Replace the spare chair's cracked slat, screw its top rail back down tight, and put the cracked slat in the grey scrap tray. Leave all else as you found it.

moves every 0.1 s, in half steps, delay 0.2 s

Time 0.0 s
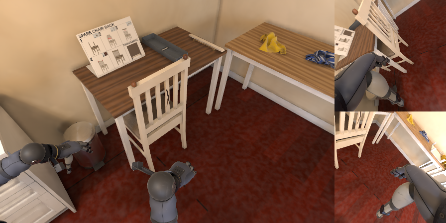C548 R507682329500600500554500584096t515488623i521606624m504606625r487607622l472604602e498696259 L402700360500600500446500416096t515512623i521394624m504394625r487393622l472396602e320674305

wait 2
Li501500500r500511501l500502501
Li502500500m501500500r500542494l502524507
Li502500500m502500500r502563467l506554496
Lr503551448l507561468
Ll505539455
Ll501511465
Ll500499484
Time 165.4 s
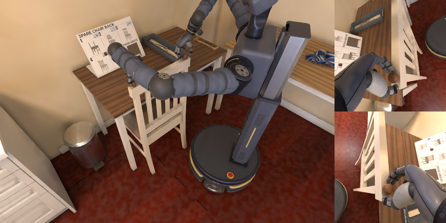C548 R525672520520598505405520477038t514520624i524573625m506573625r490540565l478539559e584593585 L453672458495598480474479406038t515480624i524427625m507427625r490459565l478461559e495619387

R502502502500404500500e475622539 L496498500502406500500
R502502502500402500500e469602519 L496500500500406500500
R504502500500400500500 L498500500500404500500
R504500498500398500500 L498500498500402500500
R504498498500396500500 L498498496500400500500
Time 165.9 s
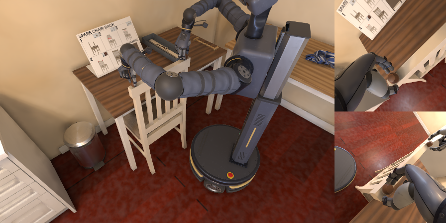C548 R525672520506598519469520407038t514520624i524573625m506573625r490540566l478539559e578622595 L453672459513598484563479425038t515480624i524427625m507427625r490460566l478461559e502611379

R504500500500392500500e447518474 L498500496500396500500e493488522
R502502502500388500500 L500500498500392500500e485496530
R500502502500386500500e445500462 L500500498500388500500
R502500502500386500500 L500498496500388500500
R504500504502386500500e451498460 L502498496498388500500
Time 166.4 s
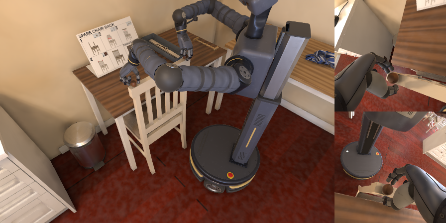C548 R526672520489598516556520419038t514520624i524573625m506573625r490540566l478539559e567627589 L453672458520598501598480501038t515480624i524427625m507427625r490460566l478461559e501607383

R502500504502384500500e461472461 L504500498498388498500
R500498504502384500500e477426461 L504502498500388498500
R500498504502386500500e489408460 L506502498500388498500
R500498504500386500500e493438468 L506500498500388498500
R500500504500386500500e495468480 L506500500500388500500
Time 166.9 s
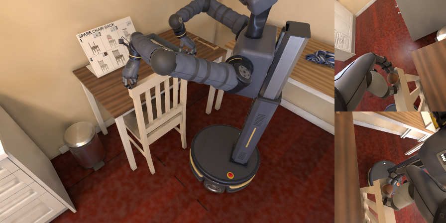C548 R526672521480598498597520512038t514520624i524573625m506573625r490540566l478539559e556620579 L453671458509598518547479586038t515480624i524427625m507427625r490460566l478461559e497602399

R498500504500414500500 L504500502498418500500
R498500500500462500500 L502500502498464498500
R500500498500492500500
hold
Rm500499500 Li500501500
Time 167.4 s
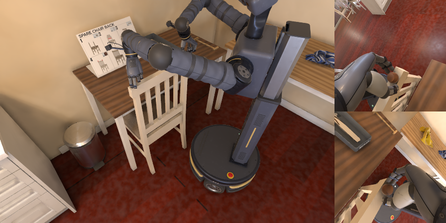C548 R526672521487598485566520573038t514520624i524573625m506573625r490540566l478539559e555611574 L454671458496598519481480596038t515480624i524427625m507427625r490460566l478461559e494604410

Rt501509500i500491500m500491500 Lt500491500i500510500m499509500
R500500502500502500500t501512500i500488500m500488500 L500500500500502500500t500488500i500512500m499511500
R502500500502504500500t500511500i500489500m500489500 L500498500502504500500t500489500i500508500m500511500
R502500500502508500500t500503499i499499499m500499499 L500498500502506500500t501501500i499502500m500501500
R500502498500514500500t501511497i499497498m500497497r500500498l501500498 L500500500500514500500t501494498i499505498m500503498r500500499l501500499
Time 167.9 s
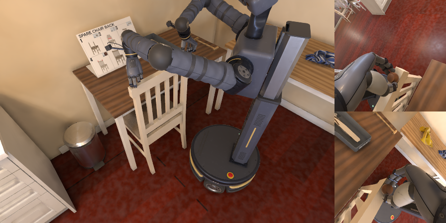C548 R526672521486598485566520572025t515526625i524566626m506566626r490540566l478539559e555611574 L454671458497598520482480596024t514473625i524435626m506434626r490460566l478461559e494604409

R500502498498524500500t502517494i498493497m500494496r500500497 L500500500500524502500t501486495i498508497m500506496r500500497l501500497
R502500498500552500500t502517495l501501497e504496502 L500500502500550502500t501481494i499510496m500508496e506490484
R504500498500588500500t502518495i499490497m500491497r500500497 L498498502500584500500t500488497i499506498m500504498r500500497
R504500496500608500500r500500497l500500498e516496515 L498498500500606500500m500505498r500500497l501500498e513494454
R502500496498614500500l500500498 L498498502500612500500t500487497i498507498m500506498l501499498
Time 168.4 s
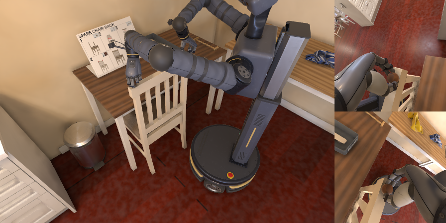C548 R526672520481598493590520538023t515527624i524566625m507566625r490540563l479540556e556611575 L454671458505598520522479595023t516472624i524435625m506434625r490460563l479461557e496602405

R500498496500614500500t503518495r500500497l500500498e533494529 L498498502500612500500t500485496i499508498m500507498r500500497l500499498e514506440
R500498496500614500500 L498498504500610500500t500483495i499509497r500500497l500500498
R500498496500616502500i498492498r500501497l500501498e547488535 L500500504500610500500m499508497l500500498e514518436
R498498498498616502500e553484534 L500500502500612500500t500483495i498510498m499509497r500499498l500499498
R498498498498614500500e557478530 L500500502502610500500l500499498
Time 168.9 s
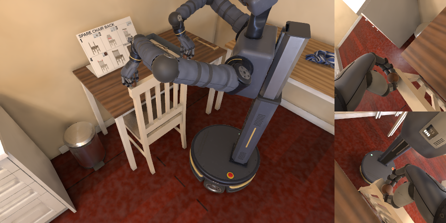C548 R526672520485598513576520438023t514527624i524565625m507565625r490540559l479540553e565609582 L453671458520598506594479528022t515472624i524436625m506434625r490460559l479460553e499605389

R498498498500610500500i498491498r499501498l500501498 L500500502502608500500
R498500498500608500500e557466516 L502500502502606500500r500499499l500499499
R498500500500606502500 L502502502500602500500
R498500502500604502500e552444494 L502502502500600500500
R498500502500602502500 L502500500502598500500t500482495r499499499e486550498
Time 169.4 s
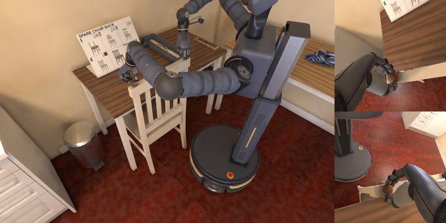C548 R525672520504598520484520403023t514527624i524565625m507565625r490542556l478542551e579601588 L453671459515598486573479435022t515472624i524436626m505435625r490459557l478458551e501614378

R500500502502600500500 L502500500502598498500
R500500502502598500500t505518495r500501500e526404435 L502502498500596498500
R500500502500596500500e519394405 L500502500500594500500
R500500502502594500500 L500502498500594498500
R502500502502596500500 L500502498500594498500
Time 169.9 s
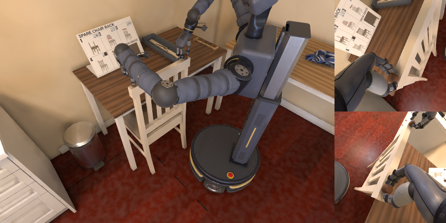C548 R525672520517598509417520448023t514527624i524565625m507565625r490542556l478542551e587584579 L454671459500598479502479402022t516472624i524436626m505435625r490458556l478458551e498622380

R502502504502598500500 L500502498500594498500
R502502504502602500500e489456390 L500502498500600498500t497483494r500499499e478504557
R502502502504608498500e473492453 L500502498500604498500
R502502502502612498500e456518501 L500502498498608498500e484494561
R502502502502614500500e443534526 L500502498498612500500
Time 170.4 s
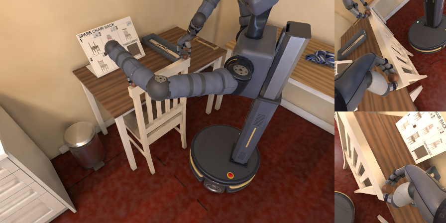C548 R525672521517598490414520546023t515528624i524566626m507566625r490542556l478542551e587563546 L454671458482598490418479446021t515471624i524435626m505434625r490457556l478458551e491625395

R502502500502614500500e431548540 L498502498498612500500e492484552
R502502500502614498500e425564548 L498502498498612498500e497476546
R502502500500614498500e431564540 L496502498498612498500e501472534
R504502500500604498500 L498502500498602500500
R502502498502562498500 L498502500498560500500t500485496i498511497
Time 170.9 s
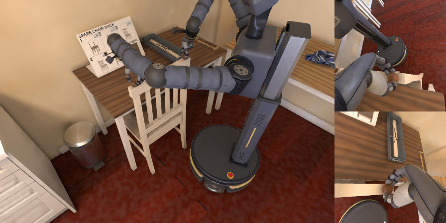C548 R525672521501598480490520597023t515528624i524566626m507566625r490542556l478542551e573573554 L454671458481598508409479535021t514471623i524435626m505434625r490457556l478458551e489622405

R500502498502520498500 L500502502498520500500
hold
hold
L500500502500500500500
hold
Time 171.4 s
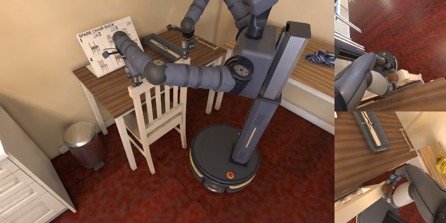C548 R526672521494598481528520594023t516528624i524566626m507565625r490542556l478542551e567577554 L454671458484598514428479566021t513471624i524436626m505434625r490457556l478458551e489619407

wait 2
R498500500500496500500t502514496i499492497m499493497 L500502502500498498500t500488496i499509497m501507497
R498500500500492500500t501505499i500497499m500497499 L500502502498492498500t500495499i500503499m500503499e502490506
R498500500500482500500t500499500i500501500m500501500 L500502504498478500500t500501500i500499500m500499500
R498500500500468500500t500498500i500502500m501502500 L500500504500462500500t500502500i499497500m499498500e502492502
R496500500500442500500t500497500i500503500m500504500 L502502504500432500500t500503500i499497500m500497500
R496500500500418500500t500496500i500504500m500504500 L502502504500402500500t500504500i499497500m500496500e501504482
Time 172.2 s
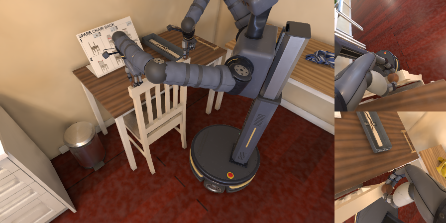C548 R526672521496598480518520596025t516527624i524567626m506566625r490542556l478542551e568578556 L454671458483598512421479558024t513472624i525434626m506433625r490457556l478458551e490618408

R498500500500408500500t499494500i500505500m500506500r500498503l500499501 L502500504500390500500t501505500i500492499m500494500r500501502l500500502
R500500500500406500500t499496500m500504500r500498506l501498505e529510545 L500500504502388500500m500497500r500502506l501502505e507502458
R498500498500408500500r500498506l500498504 L500500504502388500500t502503501i500496500m501499500r500501505l500501503
R498500496500408502500r500500503l501499506 L500498502502388500500i500501500m501500500r500501503l501502505
R498502496500406502500r500500502 L498498502502388500500r500502503l500500503
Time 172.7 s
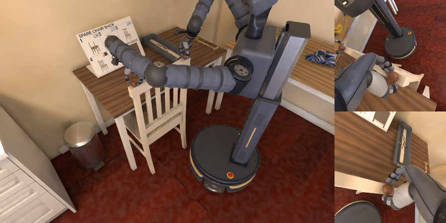C548 R525672521510598482452520585037t515521624i524573626m507573625r490541559l478541552e573580565 L454672459480598496404479481036t514478624i524426625m505427625r490458558l478459553e490619402

R500500498500406500500r500500502l501500504e536534557 L496500502500388500500r500502503l500500502
R500500498500408500500r500500502l500500502 L498500502500388500500r500501503l500500502
R502500498500408500500r500500502 L498498500502390502500e530480443
R502500498500410500500r500500502 L496498498502394502500
R500500498500412502500 L496500500502396500500r500499501e525470469
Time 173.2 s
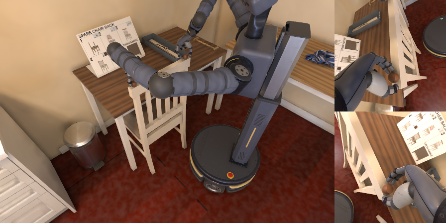C548 R525672520520598496404520517038t515521624i524574626m507573625r490540564l479539559e582589580 L453672459494598480470479407037t515479625i524427625m506427625r490461564l478460558e495618386

R500500498500416500500 L498500500500398500500r500499501
R502500498500418500500 L498500498500402500500r500499501l501501501
R502500500498418500500e495544520 L498500498500402500500e514460506
R502500500500416500500 L498500498500400500500e506466516
R502500500500412500500 L500498498500396500500e493494518
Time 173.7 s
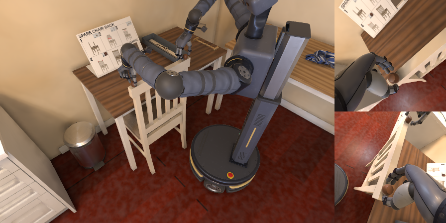C548 R525672520516598512422520441038t515521624i524574626m507573625r490540566l478539559e584601590 L453672458513598484560479423037t515479625i524427625m506427625r490460566l479460559e502610379

R504500500500408500500 L500500496500392500500e483506527
R502500498500406500500 L498502496500388500500
R502500498500406500500 L500500498500388500500
R502500502498406500500e453526483 L502500498498388500500e486474566
R502502502500406500500 L504498498498386498500
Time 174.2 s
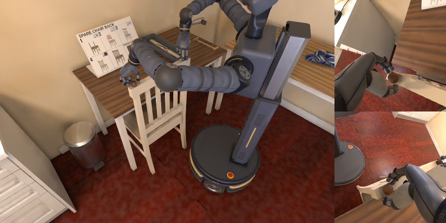C548 R526672520500598520500520402038t515521624i524574626m507573625r490540566l478539559e575614591 L453672458520598505596480518037t515479625i524427625m506427625r490460566l479461560e499605388

R502502502500422500500 L504498498498404498500
R502500500500458500500 L502502498498448498500
hold
hold
R500500500500500500500 L502498500500500500500
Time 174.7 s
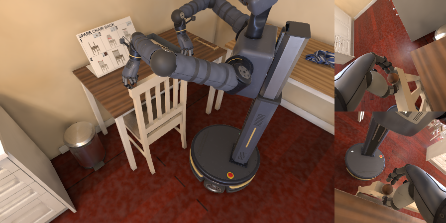C548 R526672520488598516558519421038t515521624i524574626m507573625r490540566l478539559e567618587 L453672458512598516557480580037t515479625i524427625m506427625r490460566l479461560e497603399

hold
L500500500
hold
Rt500502500i500497500m500497500 Lt500497500i500502500m500503500
Rt500510500i500488500m500489500 L500500500500502500500t500488500i500511500m500511500
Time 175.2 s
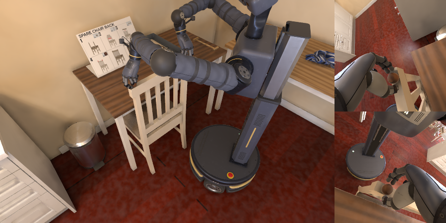C548 R525672520489598516558519421038t515521624i524574626m507573625r490540566l478539559e567618587 L453671458512598516557480580037t515479625i524427625m506427625r490460566l479461560e497603399

R500500500500502500500t500511500i500487500m500488500 L500500500t500488500i500512500m500512500
R500500500500504500500t500510500i500494500m500494500 L500500500500504500500t500497499i500501499m500501499
R502500500502506500500t500503499i499497499m500498499 L502500500500508500500t501488496i499502498m500504497r500500499l500500498e504494496
R500500502500514500500t501515495i498492497m499493496r500500498l501500499e508490502 L502502500500516500500t502476491i498507497m499510495r500500497l500500497e504496492
R498500502500524500500t503526490i497486495m499487494r500500497l501500497 L500502500500528500500t502476492i499510498
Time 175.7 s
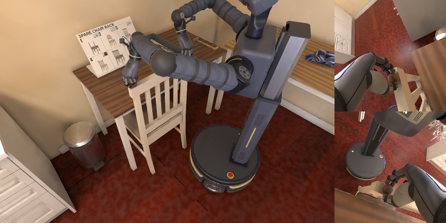C548 R526672520489598516556520420025t515526625i525565626m507566626r490540566l478539559e567618587 L453671458512598516559480578025t515473625i524434625m506433626r490460566l479461560e497603399

R498500500500546500500t504531488i497484494m499485493 L498500500500556500500t501480493i499509498r500500497l501500497
R498500498500570500500t505530489i498483494m499483493r500500497 L496500502500586500500t501477492i499510497m500511496r500500497e511510452
R496500498500584500500i498483494r500500497l500500498 L498500502500600500500t501474490i498511496m500513495l501499498
R496500498500586500500l500500498e544472515 L498500504500604500500t501473489i498512496r500500497l500500498
R496500500500586500500t506530489r500500497l500501498 L498500504502606500500t501471489i498514496m500515494l500500498e512528448
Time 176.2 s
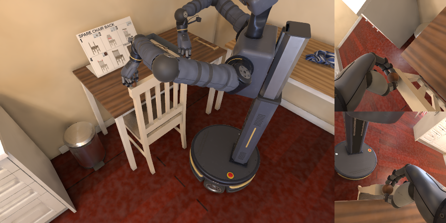C548 R526672520497598520517520404022t513528624i524564625m506566625r490540562l479540556e572615590 L454671458519598508590480538021t516471624i524435625m506434625r490460561l479461555e498604392

R496500500500586500500 L500500504502606500500r500499497l500500498
R496500502500586500500r500501497l500501498 L500500504502604500500
R498502502500584500500 L500502502500600500500t500473489i498512496r500499498l500499498
R498502504500582500500t505525491i497486496m500486494r500501498l500501498e522450485 L500502502500600500500t501471489i498513496r500499498e498528488
R498502504500582500500t505522493i497488496m500488495l500501498 L502502502502600500500l500499499
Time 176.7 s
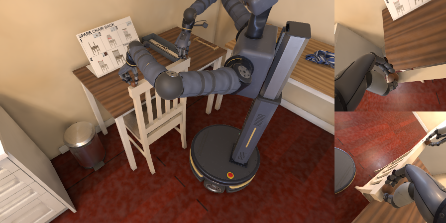C548 R525672520513598515436520426022t514528624i525564625m505565625r490541558l478541553e584605591 L454671458516598487576479439021t516470624i524435625m506434625r490459558l479460552e501613378

R500502504500572500500t505526491i497486495m500486494r500501499 L502502502502588500500t501471488r499499499l500499499
R500500502500556500500t505528489i497484494m500485493 L500502502500568500500r499498499
R500500502500546500500t505530489i497483494m500484493r500502499 L500502502500556500500e490508514
R500500502500544500500 L500502500500552498500
R500500502502544498500t504527490i498485495m500485493e491470476 L500502500500552498500
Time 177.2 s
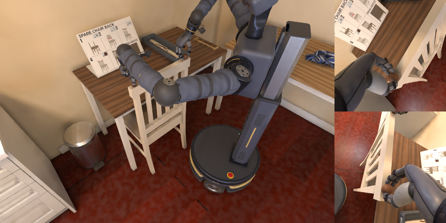C548 R525672520519598505406519472022t515528624i524564626m506565626r490542556l478542551e586596587 L454671458504598480520480404021t516470624i524435625m506434625r490458556l478459551e499619379

R500502502502542498500t504523492i498486496m500486494 L500502500500552500500
R500502502500542500500t504526490i497485495m499485493r499500500 L500502502500550500500
R502500502500542500500t505530488i497483494m499483492 L500502502498550500500t499472489l500499500
R502502500500542498500i497483494e485476472 L500502502498552500500
R502502500500542498500t505526490i497484494m500485493 L500500500498552500500
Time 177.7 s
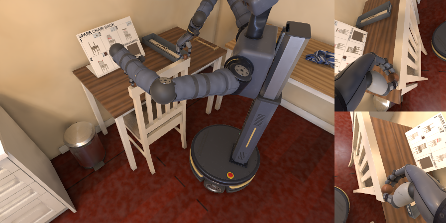C548 R525672520519598497402519511022t514528624i524564626m506565626r490543556l478542551e583589581 L454671458494598481473480406021t516470624i524435625m506434625r490457556l478459551e496621384

R502502502500542500500t506529489i496483494m499483492 L500500500500552500500e487498532
R502502502500542500500 L500500502500552498500
R502502502500542498500 L500500502498552500500
R502500502500542498500e485480468 L500500502498552500500
R504500502500542500500 L500502502498552500500
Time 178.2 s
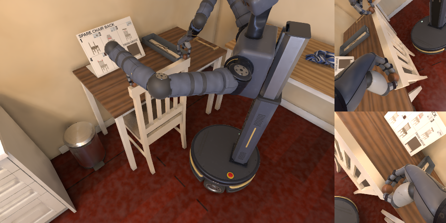C548 R525672521516598489416519551021t515528624i524564626m505565626r490543556l478542551e579583573 L454671458485598487428480433021t516470624i524435625m506434625r490457556l478458551e492622393

R504502502500544500500 L500500500498550500500
R504502502500544498500 L500500500498550500500
R504500502500542498500 L500502500498552500500e495492530
R504500502500542498500 L500502500498552500500
R504500502500542498500 L500500500498552500500
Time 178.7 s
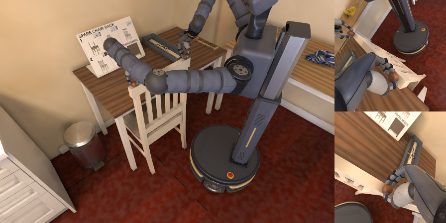C548 R525672521511598484443519580021t515529624i524564626m505565625r490543556l478542551e575579566 L454671458481598495405480474020t516470624i524435625m506434625r490457556l478458551e490622400

R504500500500536498500e489490476 L500500500498544500500
R504502500500524498500 L500500500498530500500t497473489m500516493
R504502500500516500500 L502500500498520500500
R502500500500500500500 L502500500500500500500
hold
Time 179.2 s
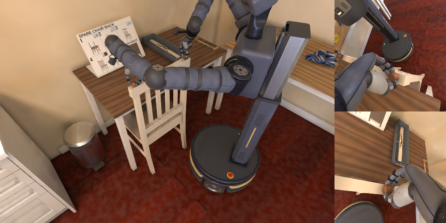C548 R525672521506598482466519592021t513529624i524563626m505565625r490543556l478542551e573578561 L454671458480598502402480506020t518469624i524434625m506434625r490457556l478458551e489622404

hold
Lt495473489
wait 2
R502500500500508500500
R500500502498518498500
R502500502498524498500
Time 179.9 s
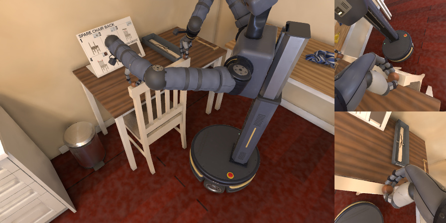C548 R525672521506598482465519592021t513529624i524563626m505565625r490543556l478542551e573578561 L454671458480598502402480504020t517470624i524435625m506434625r490457556l478458551e489623404

R502498500500526498500
R502498500500522500500
R504500500500516500500t510529489
R504500500500512500500 Lt494473489
R500500500500496500500 L502498500500500500500
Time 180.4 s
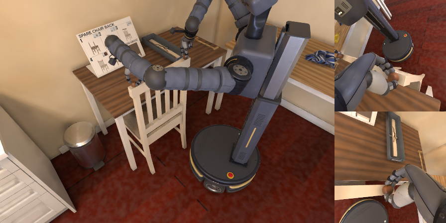C548 R525671521503598480483520596020t511529624i524562625m505565625r490543556l478542551e571578559 L454671458480598502402480504020t517470624i524435625m506434625r490457556l478458551e489623404

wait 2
Rt511529489
hold
Rt507518495i498491497m501490496 Lt496483494i499508497m500510496
R500498500t501503499i500498499m500498499 Lt499497499i500501499m500502499
Rt500499500i500501500m500501500 L502496502t500501500i500499500m500499500
R500496500t500498500i500502500m499503500 L500494502t500502500i500497500m500497500
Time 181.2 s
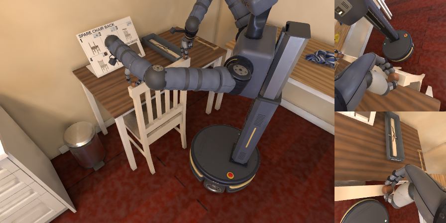C548 R525671521503598480483520597021t512528624i524563626m506565625r490543556l478542551e571578559 L454671458480598502402480503021t516471624i524435625m506434625r490457556l478458551e489623404

R502482500t500497500i500503500m500503500 L500480500t500503500i500496500m500496500
R504446496t501494500i500508500m500506500r500499501l500499501 L500446500t500507500i500494500m500494500r500501501l500501501
R508416490t502487500i500515500m501513500r500499502 L506418494t499515500i500486500m500487500r500501502l501503503e510450506
R519410477t502485501i500517500m501515500r500498506l501498505 L519412481t499516500i500486500m500486500r500502506l501503504e518442487
R529416465r500499504l501499503 L531418465i500490500r500501504l500500504e525444465
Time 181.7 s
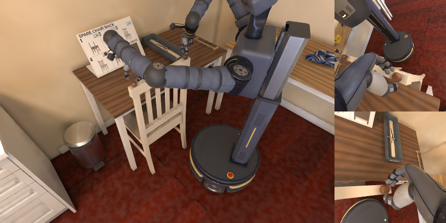C548 R525661520503598480484520597037t513521624i524572626m505574626r490542557l478541552e576574559 L454661458480598502402480504038t516479624i524426625m506426625r490458557l478459552e490617405

R535426455t501494500r501498504l501499506 L541430453r500503504l501500503e528454449
R531444459r501498503 L541446457r500501505e525470451
R517472477t501499500r500499503l500499504 L523472477l500500502
Rl500500502 Lr500499503l500500502
R498502504r500500502 L498502504
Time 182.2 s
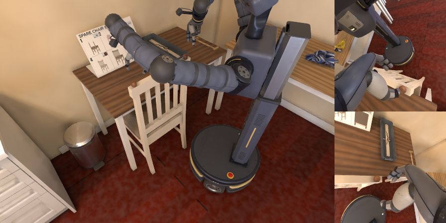C548 R533644511502598481484520597059t514510624i524584626m506584626r491539563l479539558e584568555 L463644449480598502402480504059t515490624i524416625m506416625r490461564l479460556e496607395

Rr500501502 Lr500500501l501500502
hold
Ll500500501
L500500498l500501501
R500500500 L500500500
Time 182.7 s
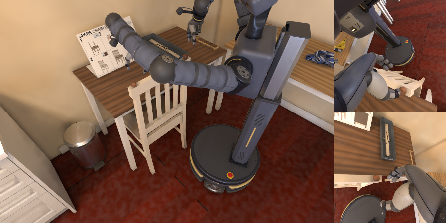C548 R533644511503598480484520597060t515509625i524584626m506584626r490540566l478539560e584568555 L463644449480598502402480504060t515491624i524416625m506416625r490460566l479460559e496607395

L500500500
hold
hold
hold
hold
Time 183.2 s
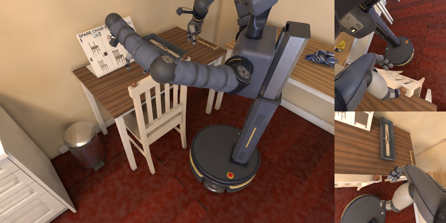C548 R533644511503598480484520597060t515509625i524584626m506584626r490540566l478539560e584568555 L463644449480598502402480504060t515491624i524416625m506416625r490460566l478461560e496607394

hold
hold
hold
hold
hold
